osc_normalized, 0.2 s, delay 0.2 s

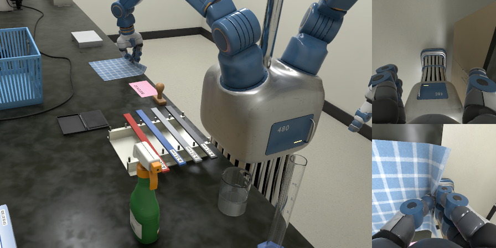R -504 -301 932, -1 19 -98, -3 98 19, 0, tips 0 -6 116, 16 8 120, -16 8 119. L 447 -24 1096, 0 0 -100, 0 -100 0, 115, tips 0 72 116, 15 -71 117, -15 -71 117. Camera 899 -827 1523, -74 43 -52, 46 88 7

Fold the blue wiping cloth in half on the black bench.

[0.009, -0.060, 0.019, 0.151, -0.001, -0.001, 1.00, 0.000, 0.000, 0.000, 0.000, 0.000, 0.000, 0.000, 0.000, 0.000, 0.000, 0.000, 0.000, 0.000, 0.000, 0.000, -1.00, 0.000, 0.000, 0.000, 0.000, 0.000, 0.000, 0.000, 0.000, 0.000]
